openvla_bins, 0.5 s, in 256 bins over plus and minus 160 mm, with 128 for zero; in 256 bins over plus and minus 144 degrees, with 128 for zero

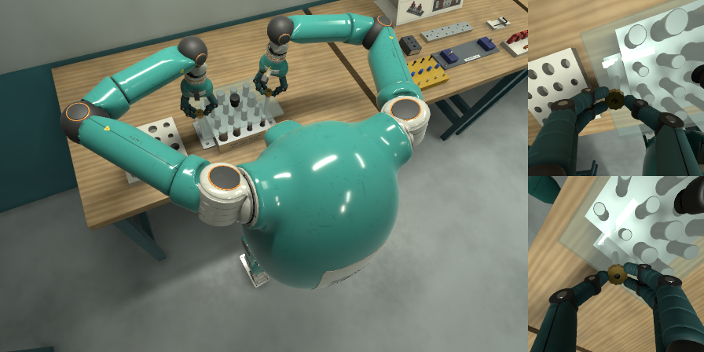R 18 -288 1014, -11 43 90, -93 -37 6, 19, tips 0 -19 146, 12 18 147, -12 18 147. L -203 -203 953, -12 44 89, 99 -4 15, 20, tips 0 19 145, 12 -18 147, -12 -18 146. Base. Camera 1771, 8 -44 -89

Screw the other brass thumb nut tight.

128 129 128 125 142 156 9 128 128 128 128 128 127 128 128 128 127 129 128 125 142 156 9 128 128 128 128 128 128 128 128 128 128 128 128
